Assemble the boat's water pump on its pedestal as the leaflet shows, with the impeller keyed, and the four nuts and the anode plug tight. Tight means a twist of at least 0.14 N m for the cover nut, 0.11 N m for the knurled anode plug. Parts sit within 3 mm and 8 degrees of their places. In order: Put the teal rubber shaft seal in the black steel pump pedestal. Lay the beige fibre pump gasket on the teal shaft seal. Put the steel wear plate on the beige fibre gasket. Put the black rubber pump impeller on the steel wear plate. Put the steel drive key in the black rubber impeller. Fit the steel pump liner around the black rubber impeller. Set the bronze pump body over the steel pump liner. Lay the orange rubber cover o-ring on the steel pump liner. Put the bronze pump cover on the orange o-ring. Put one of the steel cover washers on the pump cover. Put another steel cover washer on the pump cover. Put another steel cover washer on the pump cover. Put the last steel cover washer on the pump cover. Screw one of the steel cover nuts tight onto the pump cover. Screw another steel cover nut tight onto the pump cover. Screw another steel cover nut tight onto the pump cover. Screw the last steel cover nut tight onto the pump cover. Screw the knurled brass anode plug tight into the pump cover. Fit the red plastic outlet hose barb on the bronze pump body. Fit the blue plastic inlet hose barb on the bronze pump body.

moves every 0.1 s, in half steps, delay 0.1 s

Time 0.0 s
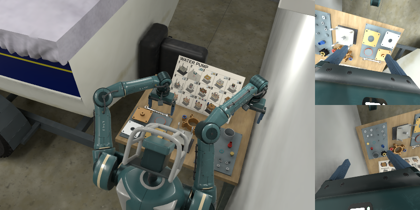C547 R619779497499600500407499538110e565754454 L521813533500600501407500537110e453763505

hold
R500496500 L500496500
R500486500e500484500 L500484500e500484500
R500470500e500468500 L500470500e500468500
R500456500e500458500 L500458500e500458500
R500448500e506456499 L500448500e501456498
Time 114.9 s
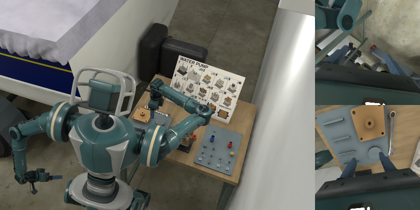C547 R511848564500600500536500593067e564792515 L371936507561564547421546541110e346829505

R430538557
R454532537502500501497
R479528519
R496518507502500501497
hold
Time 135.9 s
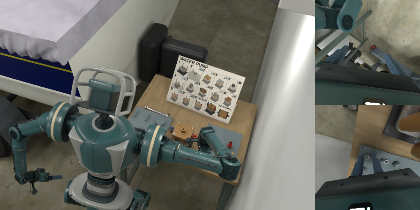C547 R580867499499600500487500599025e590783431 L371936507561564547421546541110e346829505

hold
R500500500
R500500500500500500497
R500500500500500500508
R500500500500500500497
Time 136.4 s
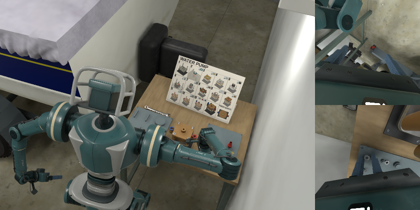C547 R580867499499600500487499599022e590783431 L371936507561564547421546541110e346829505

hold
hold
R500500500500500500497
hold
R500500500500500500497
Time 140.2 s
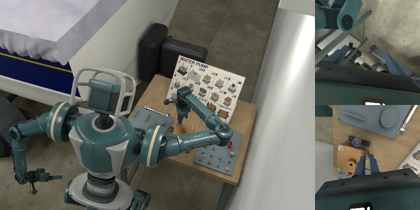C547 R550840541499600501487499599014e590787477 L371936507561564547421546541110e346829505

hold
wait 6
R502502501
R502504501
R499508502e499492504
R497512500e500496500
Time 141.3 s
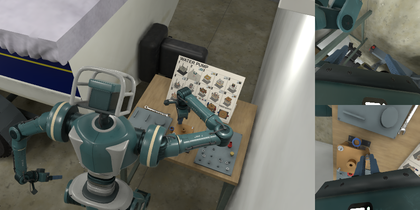C547 R550841541500600501487499599014e590787477 L371936507561564547421546541110e346829505

R499512502
R498514499
hold
hold
hold
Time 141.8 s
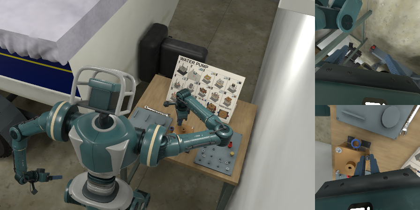C547 R550844541500600501487499599014e590787477 L371936507561564547421546540110e346829505

R500500500500500500515
R500500500500500500508
hold
hold
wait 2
R504472495
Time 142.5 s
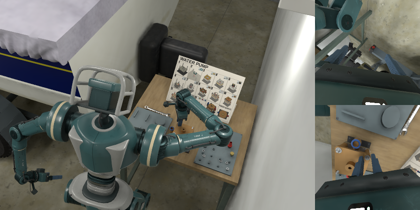C547 R550844541500600501487499599022e590787477 L371936507561564547421546541110e346829505

R515446489
R541452466500504500500
R566476445500508500503
R577496434499510502500
R577510431499508502500
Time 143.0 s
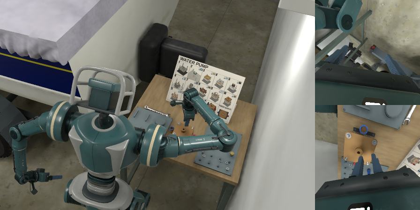C547 R562835531499600501492499600025e593784462 L371936507561564547421546541110e346829505

R577520431500508500500
R577526431500508500500
R576532433498508499500
R572538435498510499500
R571542436500510500500e485498430
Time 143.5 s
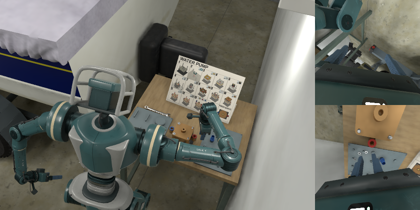C547 R582843513499600501499499600025e592783438 L371936507561564547421546541110e346829505

R572544438500508500500e486498439
R573544436500508500500e484494448
R575542434500508500500e484490453
R575538434498508499500e484494456
R573534436500508497500
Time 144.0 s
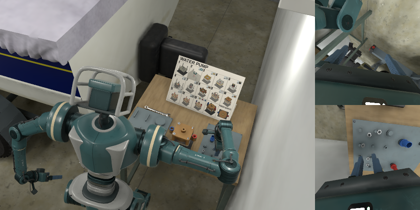C547 R602854496499600501507499600025e587782424 L371936507561564547421546541110e346829505

R568532439501508498500
R558532442500508500500
R537530461
R517528483
R505518497
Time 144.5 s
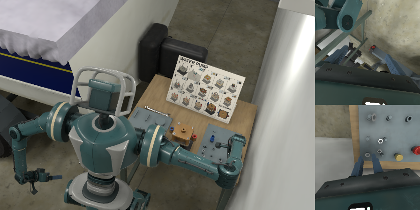C547 R615862484499600501512499599025e586780420 L371936507561564547421546541110e346829505

R500506500
hold
hold
R500500500500502500500
hold
hold
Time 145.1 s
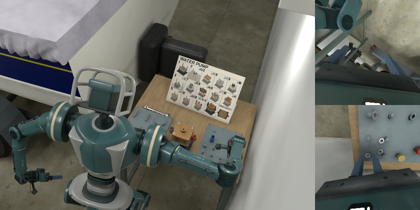C547 R615863484500600501513499599025e586780421 L371936507561564547421546541110e346829505

R499516502
R497532503
R499526502
hold
hold
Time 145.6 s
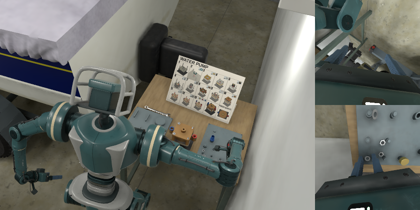C547 R615868484500600501513499599025e587781422 L371936507561564547421546541110e346829505

R500498500500500500497
R500500500500500500496
hold
R500500500500500500497
hold
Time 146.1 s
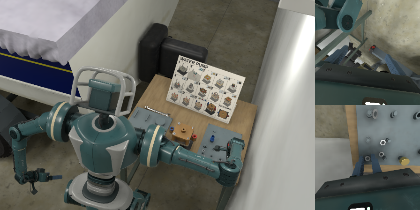C547 R615867484500600501513499599018e586781422 L371936507561564547421546541110e346829505

R500500500500500500497
hold
R500500500500500500497
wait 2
R500498500
R499486502
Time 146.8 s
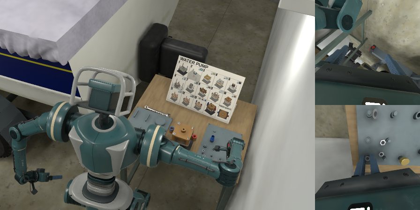C547 R615867484500600501513499599015e586781422 L371936507561564547421546541110e346829505

R499474502
R500474500
R502482501
hold
hold
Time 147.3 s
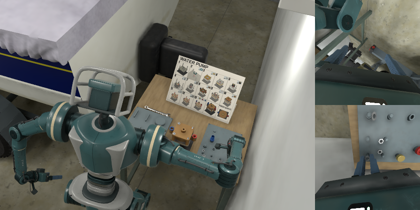C547 R615862485500600501513499599015e586780421 L371936507561564547421546541110e346829505

hold
R484480516
R468460533
R450456555
R436462572
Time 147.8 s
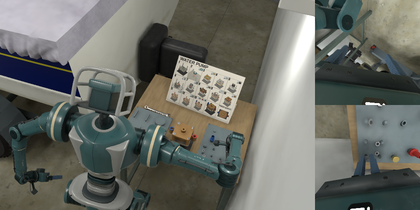C547 R610857489500600501513499599015e586780422 L371936507561564547421546541110e346829505

R428466581
R428466581
R427462580
R425458581
R424458580
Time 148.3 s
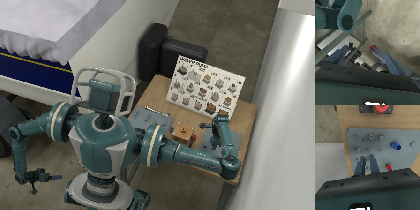C547 R591847510500600501513499599015e592784437 L371936507561564547421546541110e346829505

R424462580
R425464578e510502591
R430468572e504496589
R444484555e501496568
R461500535
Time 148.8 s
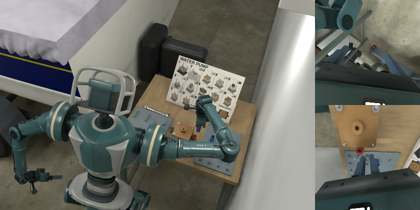C547 R571838530500600501513499599015e593785460 L371937507561564547421546540110e346829505

R483508517
R498508506
R500508500
R500506500
R500506500
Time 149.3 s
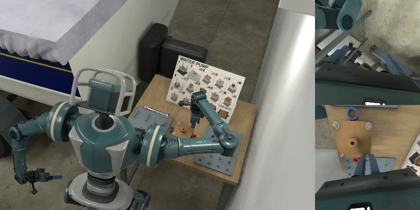C547 R568839534500600501513499599015e593785462 L371936507561564547421546541110e346829505

R500506500
hold
hold
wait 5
R502504501
R502506501
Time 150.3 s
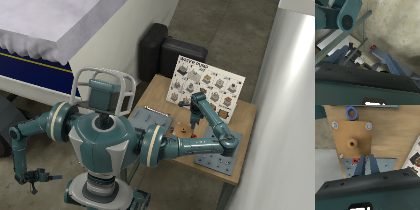C547 R568840534500600501513499599015e593785462 L371936507561564547421546541110e346829505

R503510500
R501512498
R500512500
R499512502
hold
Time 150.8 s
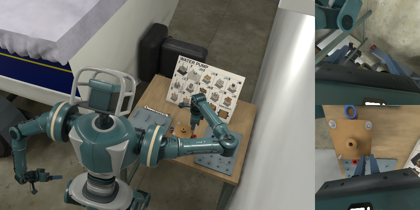C547 R568843534500600501513499599015e593786462 L371936507561564547421546541110e346829505

hold
hold
R500500500500500500507
hold
hold
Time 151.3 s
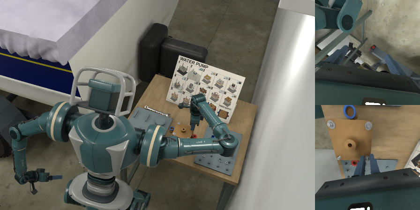C547 R568844534500600501513499599022e593786463 L371936507561564547421546541110e346829505

hold
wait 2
R504474493500512500500
R510452482500530500500
R523462459500558500500
R535488441500584500505
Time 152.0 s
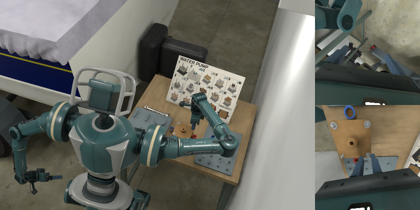C547 R570837531500600501528499596022e594785457 L371936507561564547421546541110e346829505

R546512434500598500500
R548524436500602500500
R548538436500600500500
R546548434500600500500
R543558432500600500500
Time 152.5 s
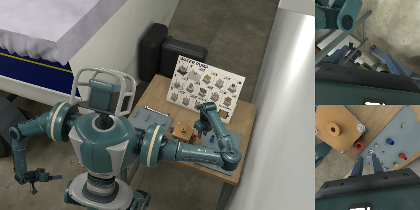C547 R582843514501600501592499538027e592784437 L371936507561564547421546541110e346829505

R539566434500600500500
R538566438500594500500
R537560445500582500500e488498464
R526546465500554500500
R511530486500524500500
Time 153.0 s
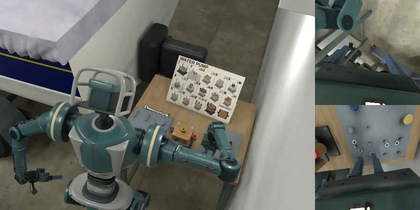C547 R593859498501600500591499458027e588782426 L371937507561564547421546540110e346829505

R503514497
R500504500500502500500
hold
hold
hold
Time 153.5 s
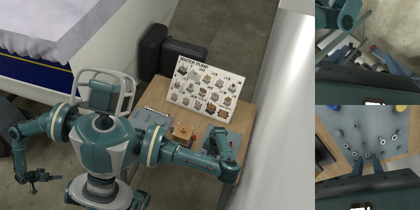C547 R593862497501600500588499452027e588782426 L371936507561564547421546541110e346829505

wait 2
R500518500500496500500
R500532500500492500500
R500536500
R497528500
R497516500
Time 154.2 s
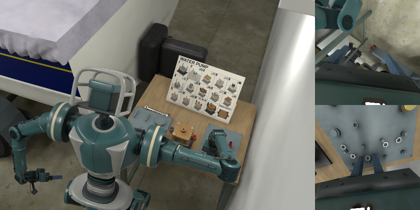C547 R593869497501600500589499455027e589783429 L371936507561564547421546541110e346829505

hold
hold
R500500500500500500497
R500500500500500500496
hold
R500500500500500500497
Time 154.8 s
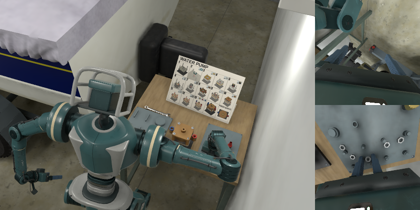C547 R593869497501600500589499455023e589783429 L371936507561564547421546541110e346829505

hold
R500500500500500500497
hold
R500500500500500500497
hold
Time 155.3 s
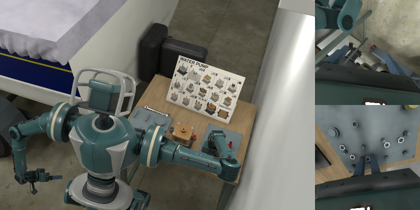C547 R593869497501600500589499455016e589783429 L371936507561564547421546541110e346829505

hold
R502500501
R504500508
R509498515
R509498515
R507500511
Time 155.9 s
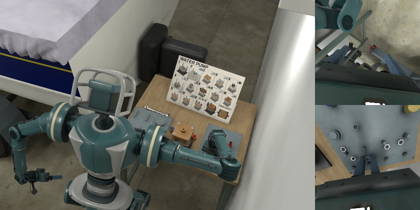C547 R594869499501600500589499455015e590784431 L371936507561564547421546541110e346829505

R503500505
R500500503500500500512
hold
hold
hold
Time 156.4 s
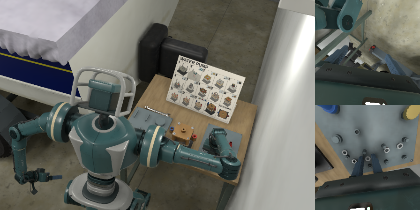C547 R595869500501600500589499455027e590784432 L371936507561564547421546541110e346829505

R500498500
R498484493
R496472489
R496478492
hold
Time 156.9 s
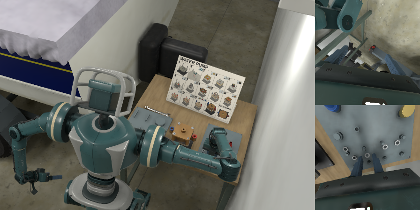C547 R594865499501600500589499455027e589783429 L371936507561564547421546541110e346829505

hold
hold
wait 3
R502500504500490500500
R502500507500484500500
R503502505500488500500
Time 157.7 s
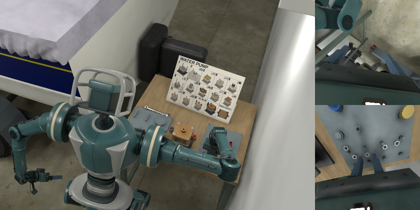C547 R594865499501600500592499461027e589783430 L371936507561564547421546541110e346829505

hold
R500500500
hold
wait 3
R500516500
R498530499
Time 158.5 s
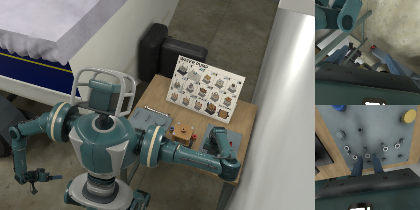C547 R594865500501600500593499462027e590783430 L371936507561564547421546541110e346829505

R498524499
hold
hold
R500500503500500500497
hold
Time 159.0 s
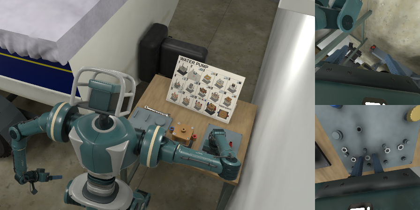C547 R594869499501600500593499462027e590784431 L371936507561564547421546541110e346829505

R500500500500500500497
R500500500
R500500500500500500497
hold
R500500500500500500497
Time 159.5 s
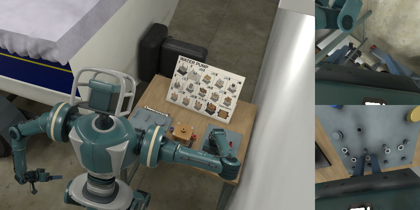C547 R594869500501600500593499462020e590784431 L371936507561564547421546541110e346829505

hold
R500500500500500500497
hold
R500500500500500500497
hold
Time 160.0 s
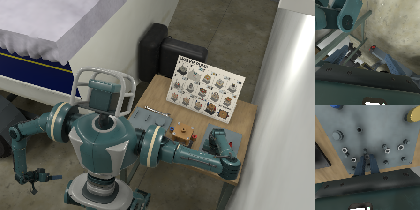C547 R594869500501600500593499462014e590784431 L371936507561564547421546541110e346829505

R500498500
R500488500500500500496
R500476500500500500508
R498476499
R498484499
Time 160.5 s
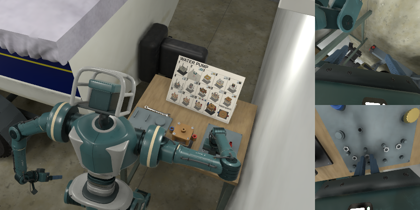C547 R594865500501600500593499462014e590783430 L371936507561564547421546541110e346829505

R500492500
hold
R500500500
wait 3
R484474507
R466448516
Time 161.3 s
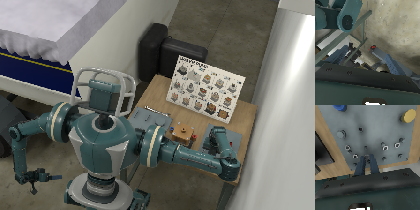C547 R594864500501600500593499462014e589783429 L371936507561564547421546541110e346829505

R447436524
R435438529
R425436534
R422434535
R421438533
